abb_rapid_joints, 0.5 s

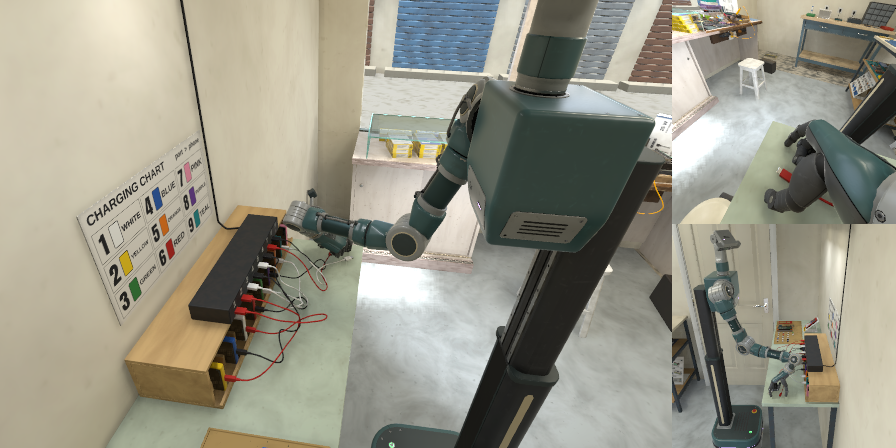R joints 17 0 21 71 -41 -112 166, 381 -384 17, 4 -47 -88, -100 2 -5, 47, tips 15 4 123, 15 89 124, 7 43 74, -10 41 66, -21 39 59. Torso joints 904. Base. Camera 286 590 731, 8 -84 -54, -99 -12 3
MoveAbsJ [16.8,0.4,20.6,71.2,-40.6,-112.3,165.6], vmax, fine, tool0;
g_MoveTo 46.8;
Set_thumb [15.0,4.4,123.3];
Set_index [14.7,88.9,123.8];
Set_middle [6.6,43.4,74.2];
Set_ring [-9.8,40.8,65.6];
Set_little [-21.0,39.4,59.3];
Set_torso [904.5];
Set_base [0.0,0.0,0.0];

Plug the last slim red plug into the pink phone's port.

MoveAbsJ [21.0,-1.0,24.6,65.8,-41.0,-112.2,167.9], vmax, fine, tool0;
g_MoveTo 22.2;
Set_thumb [16.4,21.7,105.9];
Set_index [16.5,70.0,107.5];
Set_middle [6.6,43.4,74.3];
Set_ring [-9.8,40.7,64.9];
Set_little [-20.7,39.3,59.3];
Set_base [-0.1,0.0,0.0];
